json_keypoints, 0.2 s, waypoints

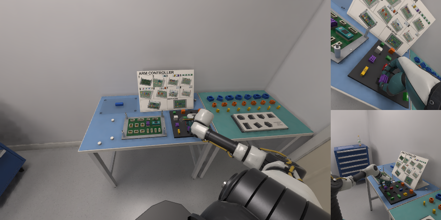R 412 -501 59, 0 0 -100, 87 -50 0, 21, tips 15 27 124, 23 63 125, 7 63 125, -10 42 56, -22 42 51. Base. Head -36 40. Camera 85 -55 687, 59 -45 -68, -59 -81 3
{"arm": {"points": [411.5, -500.8, 179.2, 394.0, -490.6, 59.2, 429.5, -510.9, 59.3], "thumb": [15.2, 26.9, 124.1], "index": [22.6, 62.9, 125.3], "middle": [6.5, 62.8, 125.3], "ring": [-10.3, 42.4, 55.9], "little": [-21.9, 41.7, 50.6]}, "base": [0.0, 0.0, 0.000], "head": [-0.627, 0.697]}

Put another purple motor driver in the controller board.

{"arm": {"points": [416.5, -495.3, 195.4, 405.3, -488.7, 75.4, 427.8, -501.6, 75.4], "thumb": [18.1, 57.4, 112.6], "index": [20.9, 47.2, 119.5], "middle": [5.2, 47.3, 118.3], "ring": [-10.0, 41.8, 56.2], "little": [-21.2, 40.8, 51.0]}}
